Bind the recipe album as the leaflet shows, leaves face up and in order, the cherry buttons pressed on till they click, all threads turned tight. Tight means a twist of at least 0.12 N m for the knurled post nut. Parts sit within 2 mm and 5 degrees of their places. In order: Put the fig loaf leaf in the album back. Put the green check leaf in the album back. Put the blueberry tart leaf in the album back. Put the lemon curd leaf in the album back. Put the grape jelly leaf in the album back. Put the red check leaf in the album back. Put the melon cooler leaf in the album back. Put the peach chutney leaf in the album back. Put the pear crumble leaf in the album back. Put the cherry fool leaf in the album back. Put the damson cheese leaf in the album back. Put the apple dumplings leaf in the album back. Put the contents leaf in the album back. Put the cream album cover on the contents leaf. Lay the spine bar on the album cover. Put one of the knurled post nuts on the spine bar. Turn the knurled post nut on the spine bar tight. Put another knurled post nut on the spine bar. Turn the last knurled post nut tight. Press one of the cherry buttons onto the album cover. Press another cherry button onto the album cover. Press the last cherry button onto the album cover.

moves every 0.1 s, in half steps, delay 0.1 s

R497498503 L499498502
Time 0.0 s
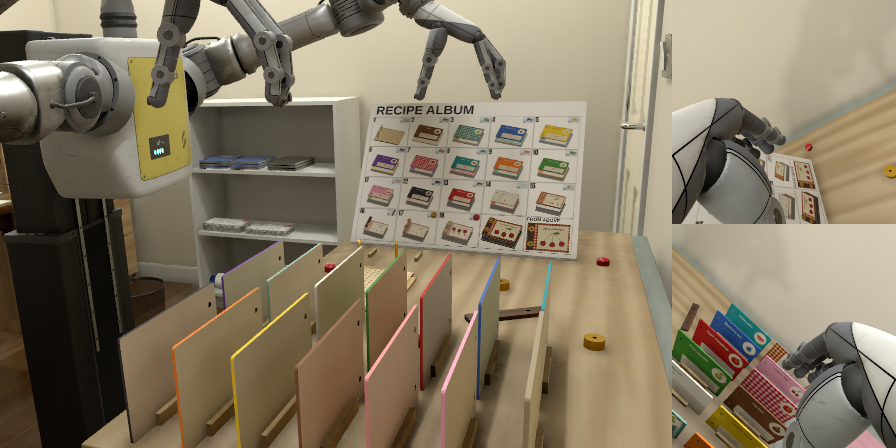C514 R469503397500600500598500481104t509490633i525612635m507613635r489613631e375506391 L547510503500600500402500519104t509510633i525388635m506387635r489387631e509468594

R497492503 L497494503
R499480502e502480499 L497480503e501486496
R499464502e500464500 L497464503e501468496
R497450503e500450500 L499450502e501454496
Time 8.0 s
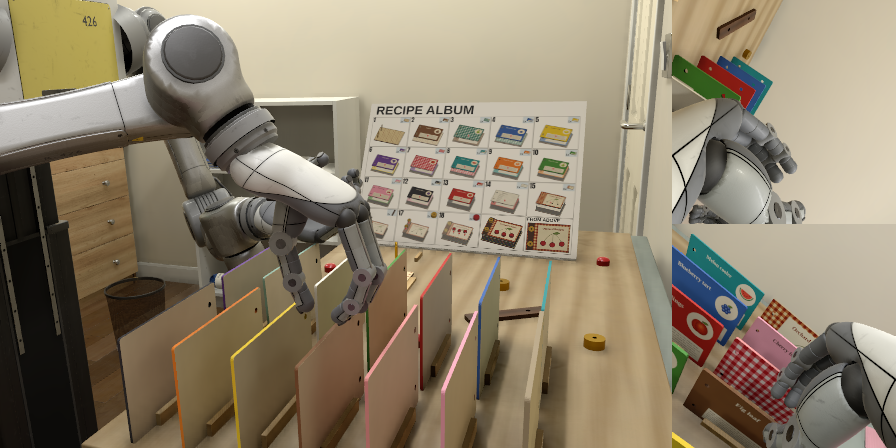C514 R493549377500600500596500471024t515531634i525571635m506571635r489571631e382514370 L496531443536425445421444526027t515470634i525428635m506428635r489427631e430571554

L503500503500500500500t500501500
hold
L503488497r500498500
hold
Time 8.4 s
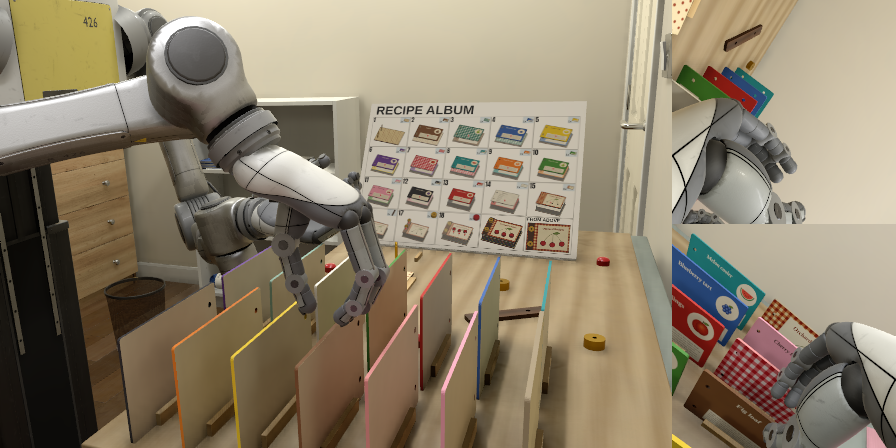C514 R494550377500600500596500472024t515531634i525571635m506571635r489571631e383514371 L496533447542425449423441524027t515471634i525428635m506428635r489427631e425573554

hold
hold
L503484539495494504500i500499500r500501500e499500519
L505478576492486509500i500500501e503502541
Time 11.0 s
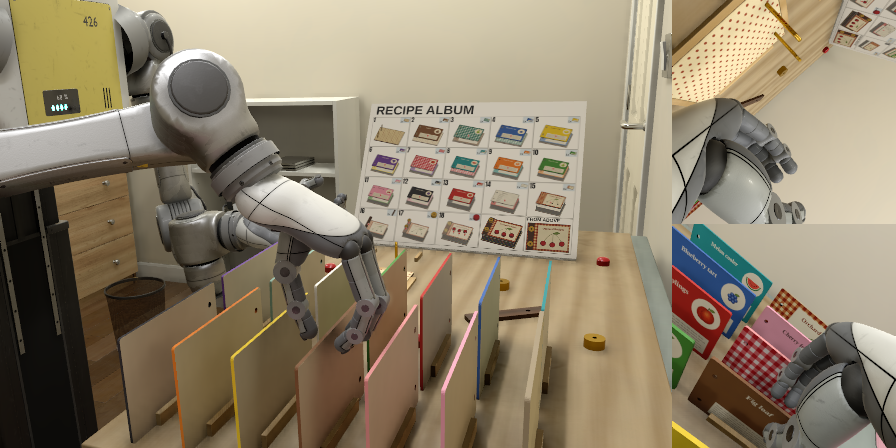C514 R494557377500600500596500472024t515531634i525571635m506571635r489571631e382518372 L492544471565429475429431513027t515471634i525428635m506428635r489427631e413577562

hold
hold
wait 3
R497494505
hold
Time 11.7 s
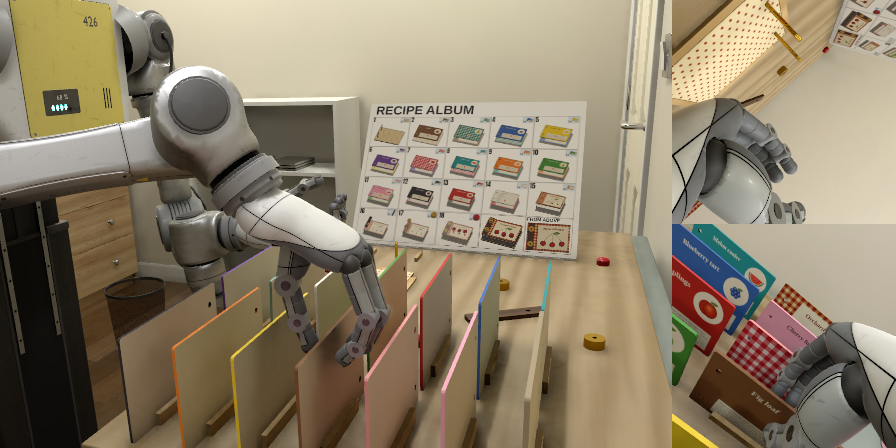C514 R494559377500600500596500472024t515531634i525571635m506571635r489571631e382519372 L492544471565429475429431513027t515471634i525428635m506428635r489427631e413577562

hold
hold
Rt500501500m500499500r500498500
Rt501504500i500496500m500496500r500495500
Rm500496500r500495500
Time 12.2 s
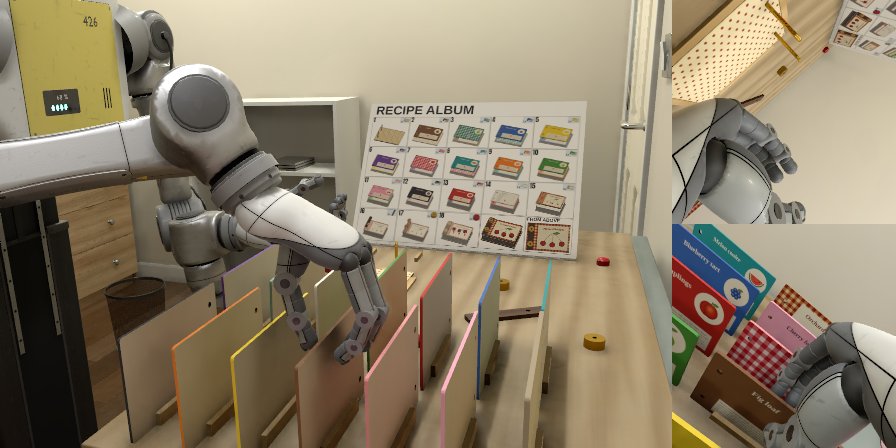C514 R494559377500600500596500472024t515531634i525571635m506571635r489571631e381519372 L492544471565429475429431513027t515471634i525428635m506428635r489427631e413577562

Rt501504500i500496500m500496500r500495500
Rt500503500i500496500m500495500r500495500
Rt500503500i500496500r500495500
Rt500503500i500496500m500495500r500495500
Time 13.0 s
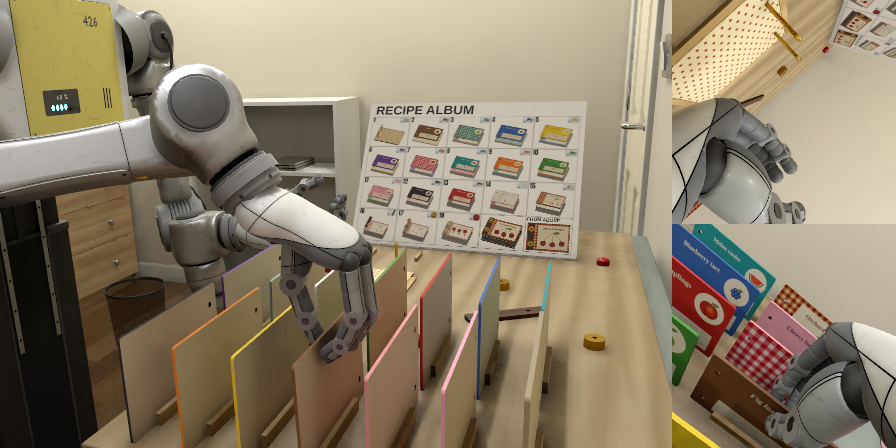C514 R494559377500600500596500472003t517540634i525560635m506558635r489557632e381519372 L492544471565429475429431513027t515471634i525428635m506428635r489427631e413577562

Rt501504500i500495500m500497500
Rt500503499i500499499m500499499r500497500
Rt501509497i499496498m500497498
Rt501515494i498493496m500496497
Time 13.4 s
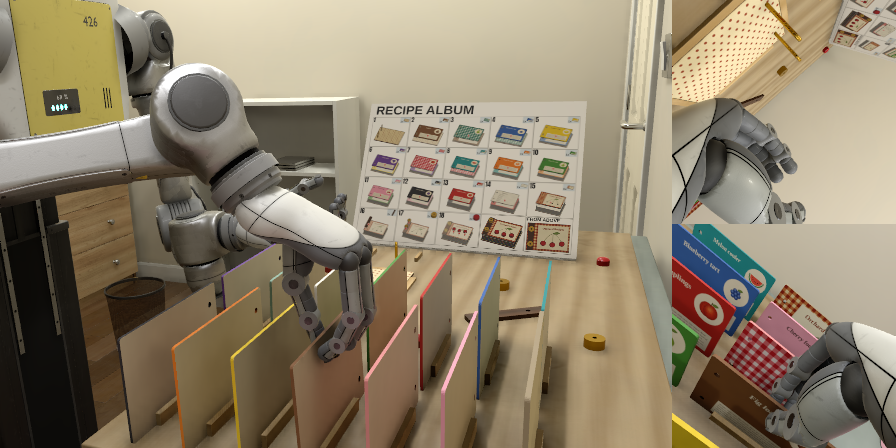C514 R494558377500600500596500472000t517541634i525558635m507557636r489555632e381519372 L492544471565429475429431513027t515471634i525428635m506428635r489427631e413577562

Rt501516494i498492497m500495498r500496498
Rt501516494i498492497m499495498r500495498
Rt501515494i499492497
Rt501515494r500496498
Rt501515494
Rt501516494
R499490502t501516495
R499450502t501515495 L501498502501500502500
R499404502t501516494
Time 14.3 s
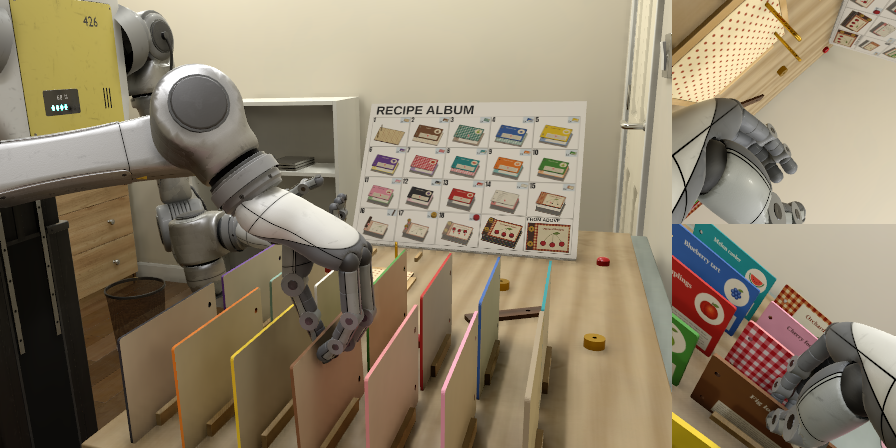C514 R494558377500600500596500472000t517542634i525557635m506556635r488554632e381519372 L492544471565429475429431513027t515471634i525428635m506428635r489427631e413577562

R499378502t501516494 L501498504
R497378505t501516494
R501380512501500504500t501515494
R507388525502500508500t501515494
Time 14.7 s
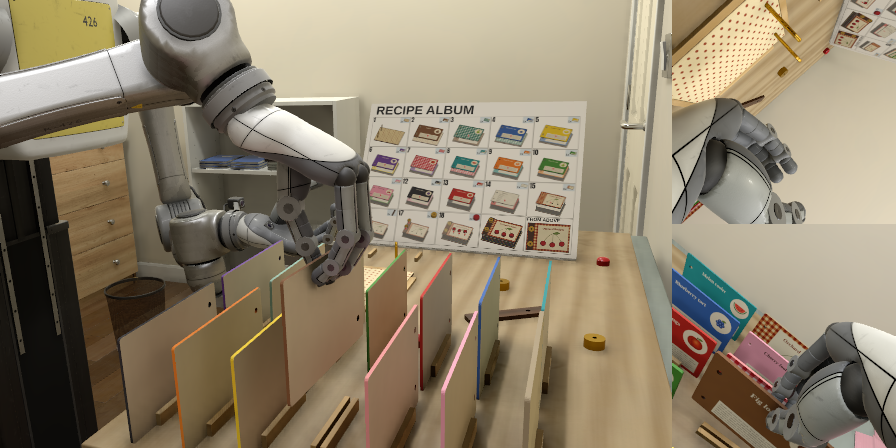C514 R493541377501600500596499472000t517542634i525558635m506556635r488553631e384509369 L493544471566429474430430513027t515471634i525428635m506428635r489427631e412577561

R517418558506498513500t500515494r500498499
R524454591508498521500t500515494e584462524 L499498502
R530482612509498524500t500515494
R534492617510500526500t500515494
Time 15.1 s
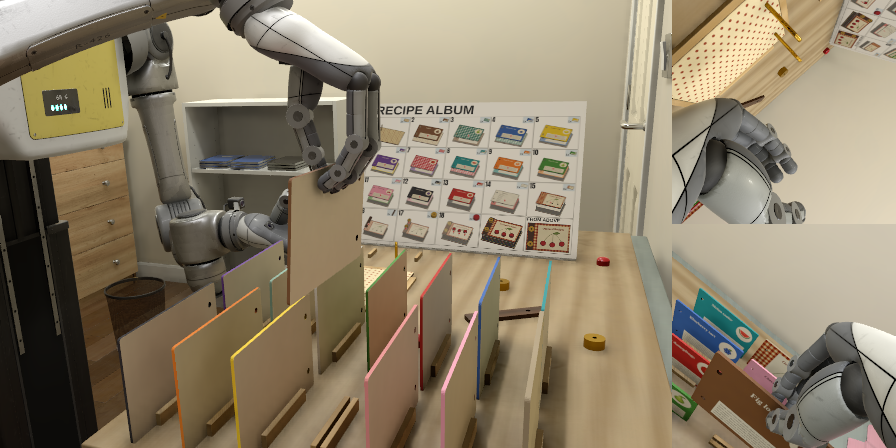C514 R495522385495600503596506472000t517542634i525558635m506556635r488553631e395499371 L493544471566429474430430512027t515471634i525428635m506428635r489427631e412576561

R532500618512500526500t500515495 L499498502500502500500
R531500616512498526500t500515495
R531500616510498526500t500515495
R529500616510498526500t500515494
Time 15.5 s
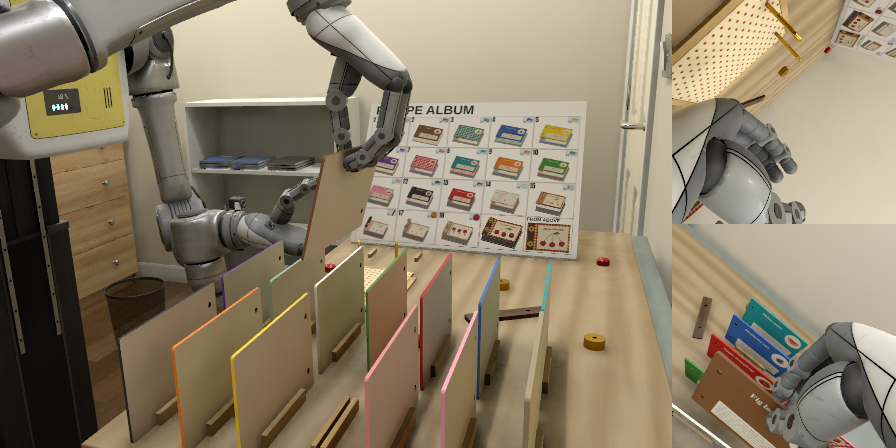C514 R502521411474596511593528474000t517542634i525558635m506556635r488553631e414497381 L493544471566429474430430513027t515471634i525428635m506428635r489427631e413576562

R530500618509498524500t500515494e580464567
R531502616511498524500t500515494e574458568
R531500614511500524500t500515494e571446571
R531502616511500524500t500515494e571462586
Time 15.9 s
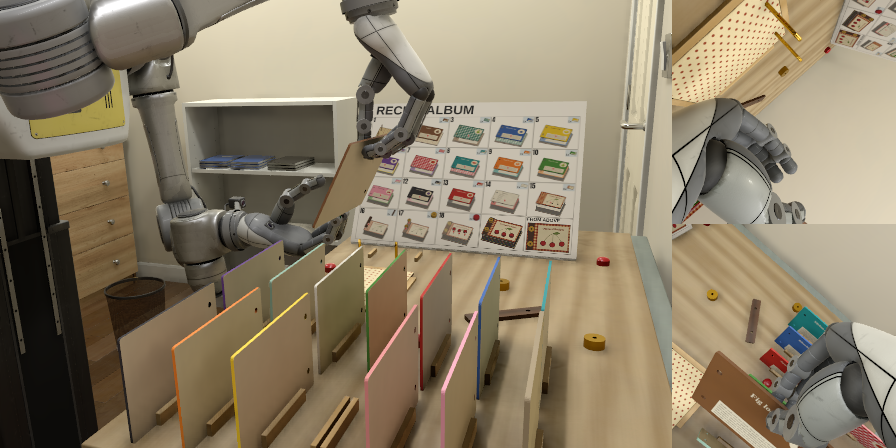C514 R507521432459590516587544478000t517542634i525558635m506556635r488553631e431490395 L493544471566429474430430513027t515471634i525428635m506428635r489427631e412576562

R531498614509500524500t500515495e569476601
R527504615511498524500t500515495e566474606
R521508608511498522500t499515495e554468599
R511512597507500517500t499515494e540480586
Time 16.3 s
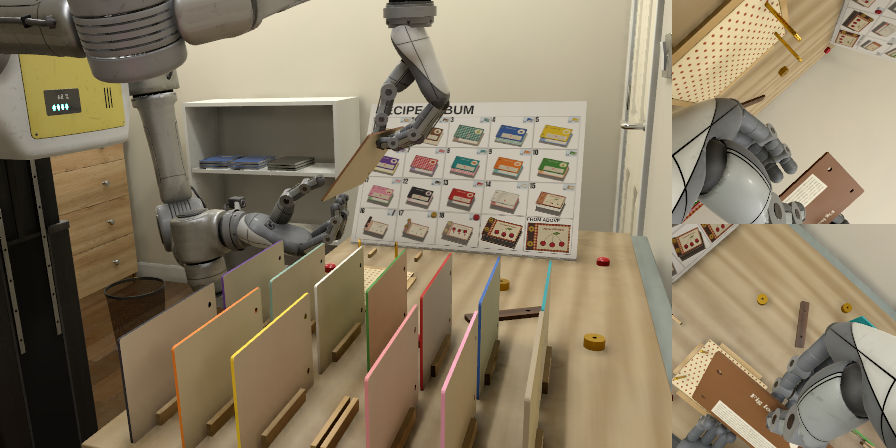C514 R514522458441577523576563483000t517542634i525558635m506556635r488553631e445484414 L493544471566429474430430513027t515471634i525428635m506428635r489427631e412576562

R490524567505500511500t499515494i498491497
R475530534t499515494
R476524509t499515494
Rt499515494
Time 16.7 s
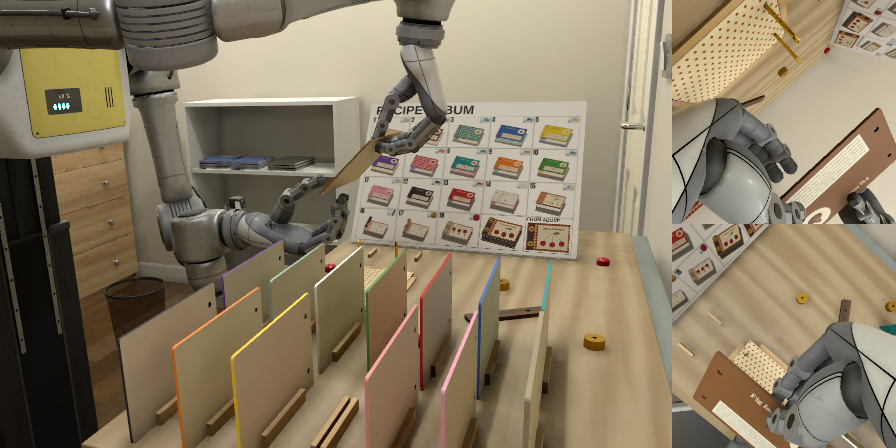C514 R513526473434570525569571486000t517542634i525558635m506556635r488553631e449484424 L493544471566429474430430513027t515471634i525428635m506428635r489427631e412576562

Rt499515494
R499498502t499515494
Rt499515494 Lt500499500i500502500m500501500r500501500
Rt499515494 L493496498496498501500t501496500i500505500m500505500r500505500
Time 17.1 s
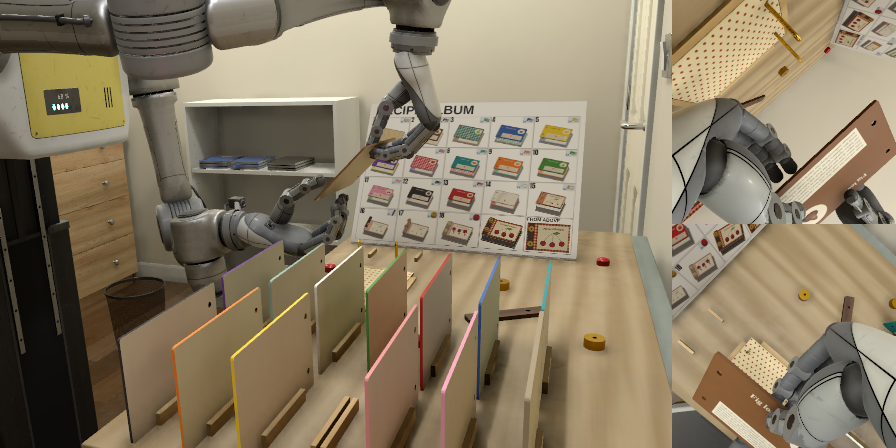C514 R512527473434571526570570486000t517542634i525558635m506556635r488553631e449485422 L493544471566429474430430513027t515471634i525428635m506428635r489427631e412576562

Rt499516494 L490494493494496502500i500505500
Rt499516494 L490496493t501496500i500505500m500505500r500505500
Rt499515494 L495498497t500497500i500505500m500505500r500505500
Rt498515494 Lt500497500i500505500m500505500r500505500
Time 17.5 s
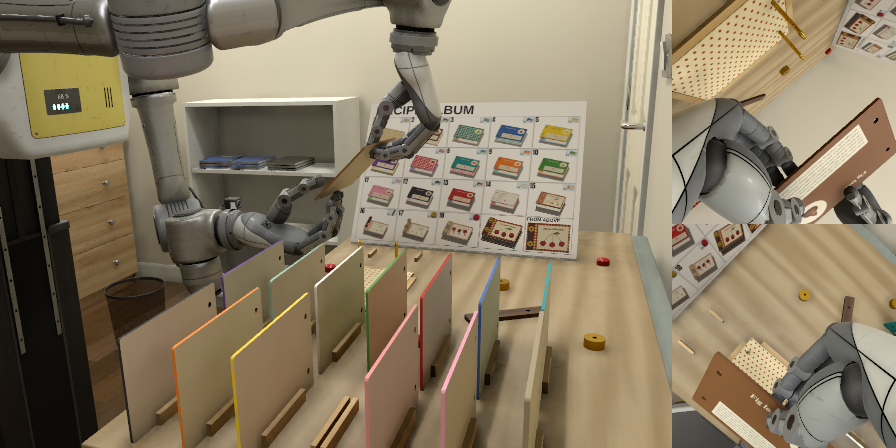C514 R512527473434571526570570486000t517542634i524558635m506556635r488553631e449485422 L492543470567429477430430514018t516467634i525434636m506433635r489432631e411576559

Rt498515494 Lt500497500i500506500m500505500r500505500
Rt498515494 Lt501497500i500506500m500505500r500505500
Rt498515494 Lt501497501i500506500m500505500r500505500
Rt498515494 Lt501497501i500505500m500505500r500505500
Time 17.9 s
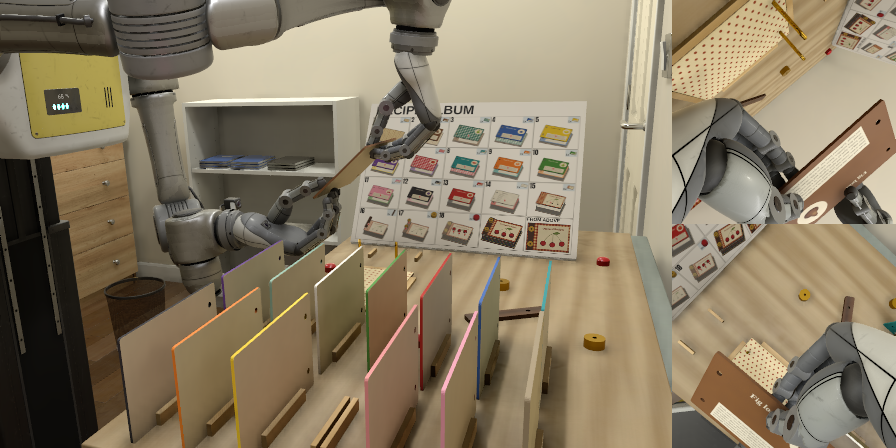C514 R512527473434571526570570486000t517542634i524558635m506556635r488553631e449485422 L492544470567429477430430514009t516464634i525440636m506438635r489438631e411576559

Rt498515494 Lt501496500m500505500r500504500
Rt498515494 Lt500497499i499503499m500500499r500504500
Rt498515495 Lt501491497i498506497m500500499r500505500
Rt498515495 Lt501486495i498510496m500502498
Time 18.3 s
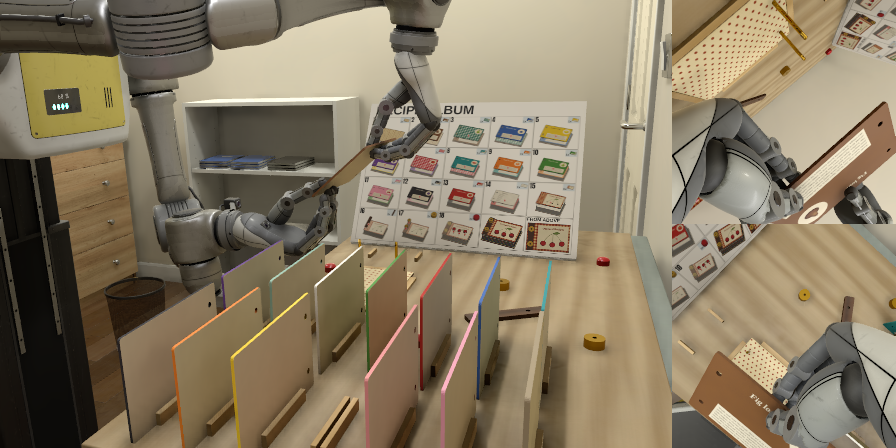C514 R512527473434571526570570486000t517542633i524557635m506555635r488553631e449485422 L492544470567429477430430514001t516462635i525444636m506444635r489444631e411576559

Rt498515494 Lt502482493i498511495
Rt498512496i499494497m500497499r500499500 Lt501484494i498512495m500503499
Rt499504499i500498499m500499500 Lt501484495i497512495r500504498
R498498501498502501500t500499500i500501500m500501500r500500499 Lt501485495
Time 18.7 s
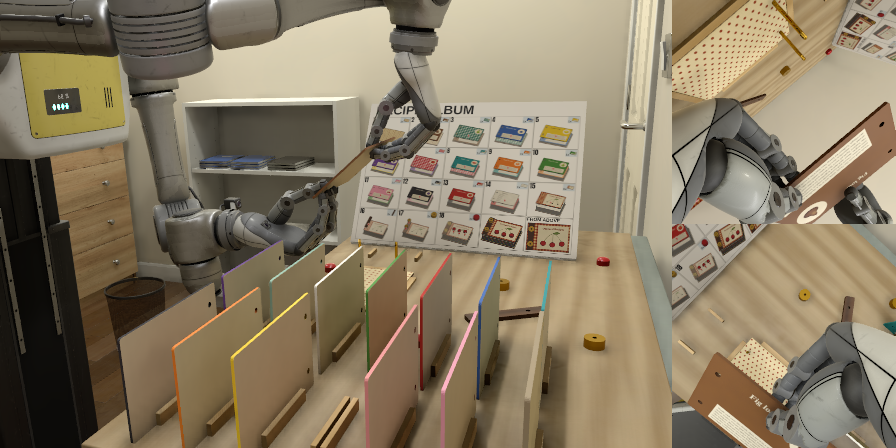C514 R512527473434571526570570486000t517542634i524557635m506556635r488553631e449485422 L492544470567429477430430514000t517459634i526444636m506445634r489447632e411576559

Rr500500499 Lt501484495
R498496499499500498500i500501500r500501500 Lt501484494r500503499
R505480480498500492500t500500499i500501500m500501500r500502500 Lt501484494
R506468457494500485500t500497500i500503500m500503500r500503500 L496500501501500502500t501484494
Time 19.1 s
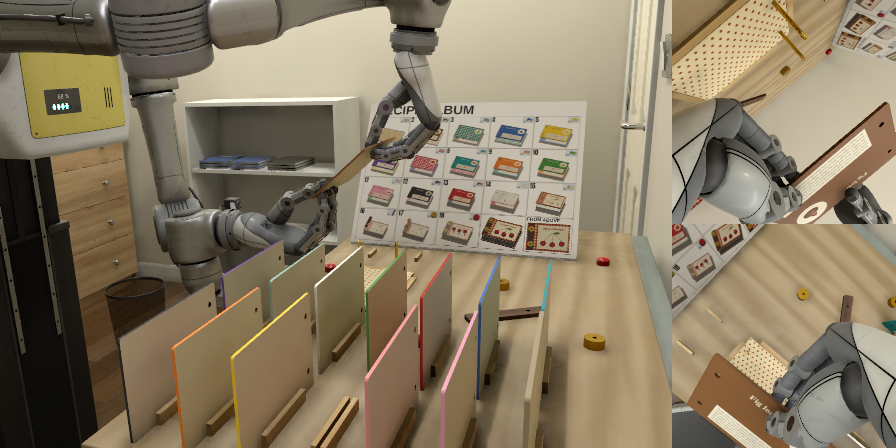C514 R512527473434571526570570485002t517540634i525559635m506557635r488554631e449485422 L492544470567429477430430514000t517459634i525444636m507445634r489448631e411576559

R483480440491502476500t499493500i500507500m500509500r500508500 L493506498504502513500t501484494e493502496
R452506435487502468500t498490500i500510500m500512500r500510500 L488516493510502526500t501485494e485502492
R432522430486502465500i500509500m500510500r500509500 L483520492512502534500t501485494e472502483
R429522429486500465500t499497500r500509500 L483520492512502536500t501485495e473500479
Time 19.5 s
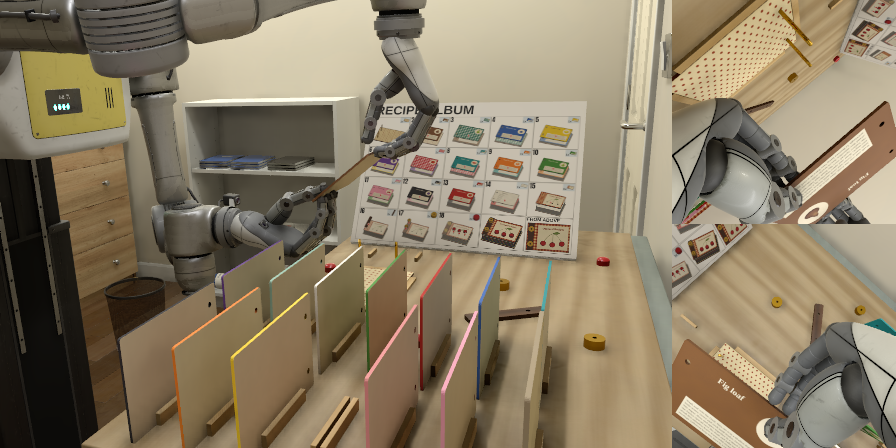C514 R510525463447582521580557480016t516534634i525566635m506565635r488562631e442485409 L491546470573436474437423512000t517459634i525444636m507445634r488448632e409577559

R431524433486500467500i500502500 L488518495511502537500t500485495e488498479
R433524434486502467500i500501500 L490520495511502537500t500485495e505496480
R436526435486502467500 L490520495511502537500t500485495e512496478
R435528433486502467500i500499500 L490522495512502536500t500485495e519496478
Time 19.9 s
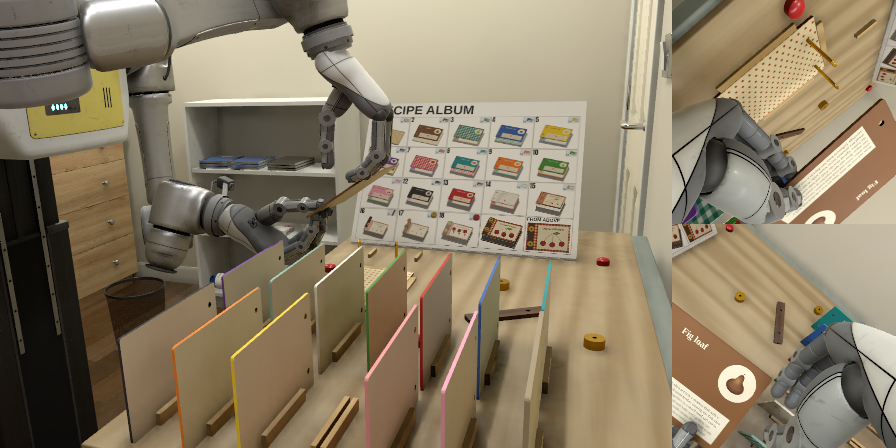C514 R497530448470595512591532475024t515530634i525572635m506570635r488571631e424491388 L489551468585459468459409506000t517459634i525444636m507445634r488448632e406576556

R433532434486502467500 L490526495512502536500t500484495e525494478
R436542437487502468500 L491532498512502536500t500484495e532494482
R452564456489500478500 L494540500511502537500t500484495e543492492
R472582475492500488500 L499546502509502533500t500484494e549492498
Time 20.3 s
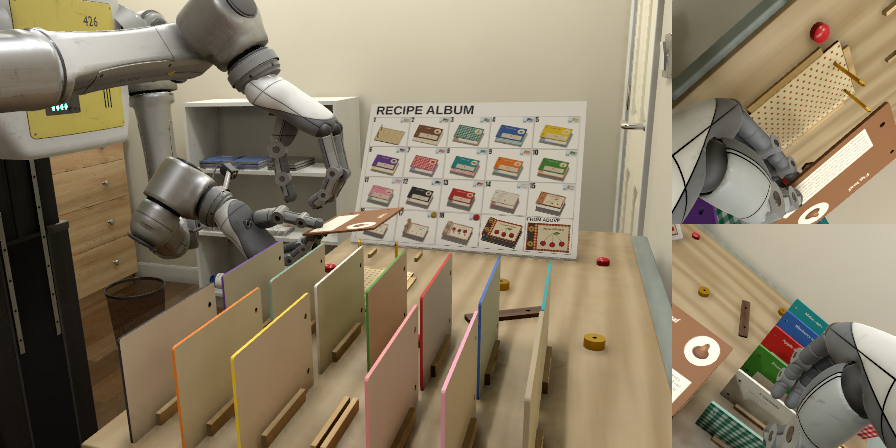C514 R485537433494600503596506472024t515531634i525571635m506570635r488571631e403497374 L487558466592484464482402498000t517459634i525444636m507445634r488448632e410576553

R489562491 L503530503506500521500t500485494r500504498e535494500
L503512503t500485494
L499500502501500502500t500485494
Lt500484495
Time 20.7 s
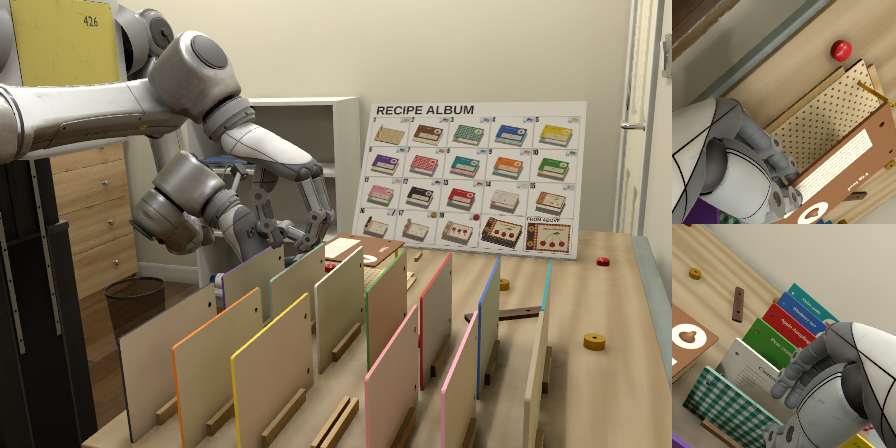C514 R482549430500600500596500472024t515531634i525571635m506570635r488571631e396505372 L488566466593501463498400494000t517460634i525444636m507445634r488449631e417575553

R499498502 Lt500484495
Lt500484495
Lt500484494
R501500502 L501498504t500484494
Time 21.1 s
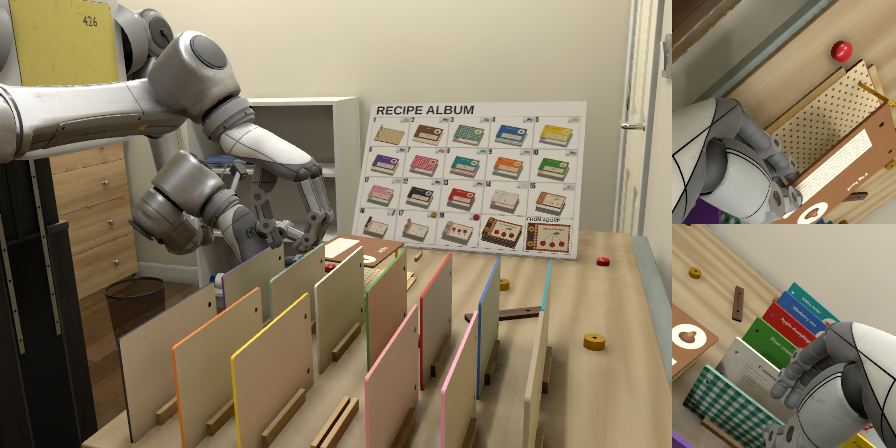C514 R482549429500600500596500472024t515531634i525571635m506570635r488571631e396505372 L487566466593501462498400493000t517460634i525444636m507445634r488449631e417575553

Lt499484494
Lt499485494m500502498
Lt499485494
Lt499485495
R505508503 L505500511499500496500t499484495m499502500e514500513
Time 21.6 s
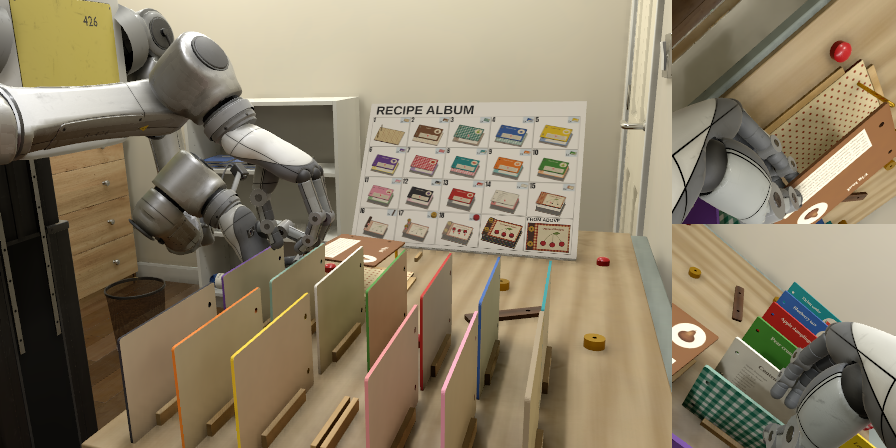C514 R482549429500600500596500472024t515531634i525571635m506570635r488571631e396505372 L488566466593501463498400493000t517460634i525444636m507446633r488449631e417575553

R511528501499500498500 L514504527496498493500t499484495e534498538
R513542502 L518506532495498491500t499484494e543496548
R507542502 L513504523t499484494m500502499e539494534
R501532502 L505502511499500496500t499484494e530494518
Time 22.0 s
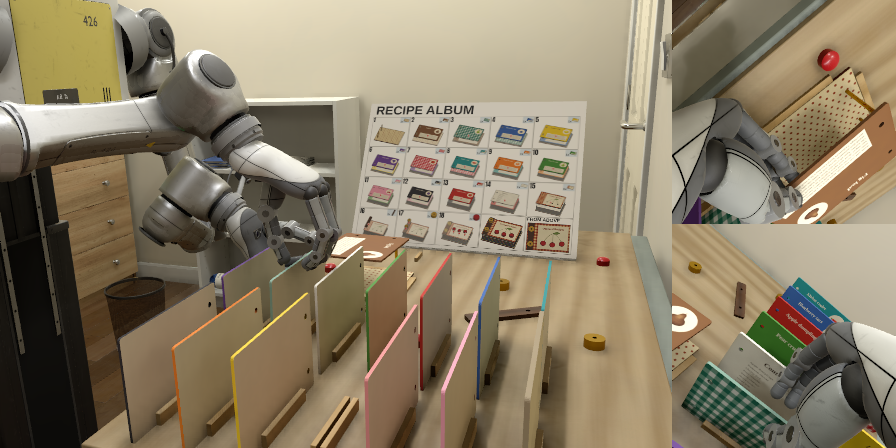C514 R484554429500600500596500472024t515531634i525571635m506570635r488571631e396508373 L490566470593496464494400495000t517460634i525445636m506446634r488449631e422574559

L501500504t499484495e526494509
L501500502t499484495e520494505
L499502502t499484495e511496503
R499498504 L499504502t498484494
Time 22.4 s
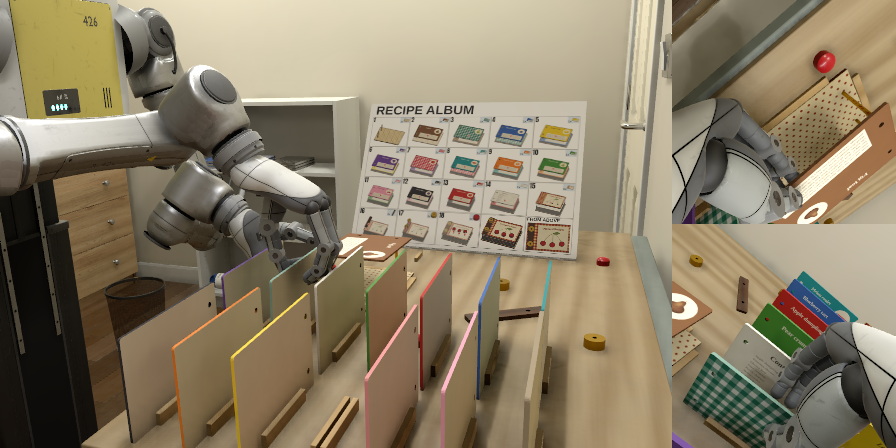C514 R484559429501600500596499472024t515531634i525571635m506570635r488571631e395511374 L491567471593495464492400496000t517460634i525444636m506446634r488449631e427573562

L499506502t498484494
L499506502t498484494r501503498
L499506502t498484494
L499508504492500502500t498484494e505500509
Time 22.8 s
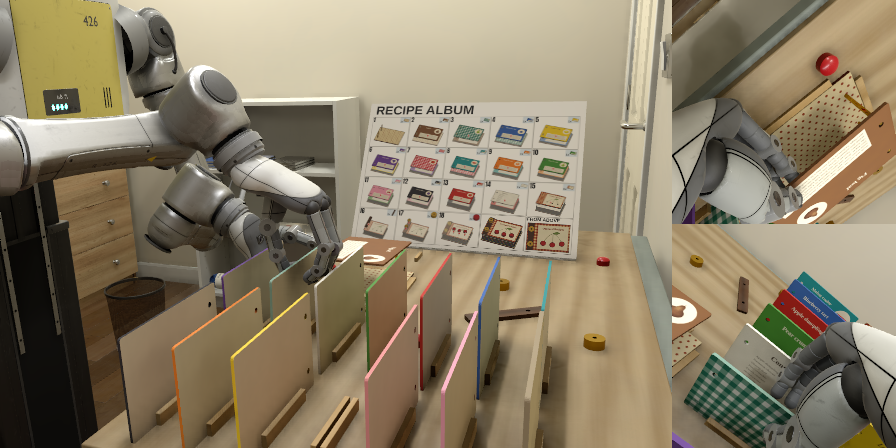C514 R484559429501600500596499472024t515531634i525571635m506570635r488571631e395511374 L491568471593495464493400496000t517460634i525444636m506446634r489449631e427573563

L499512504477500509500t498484494r500502499e514498525
L500512506474500510500t498484494e517496529
L499506504485500506500t498484494
L499500502t498484494
